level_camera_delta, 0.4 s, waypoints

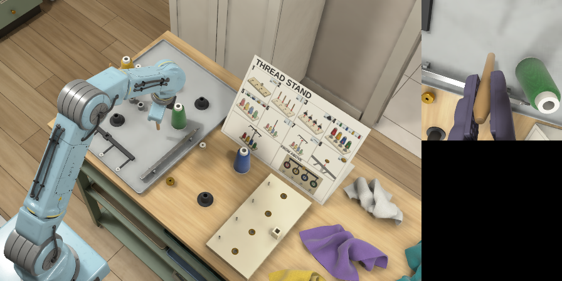R -143 1327 953, -24 97 5, 20 0 98, 11. Base. Camera 1464, 2 84 54, 100 -2 0

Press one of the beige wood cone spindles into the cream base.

R575496376499500500490 B500500500
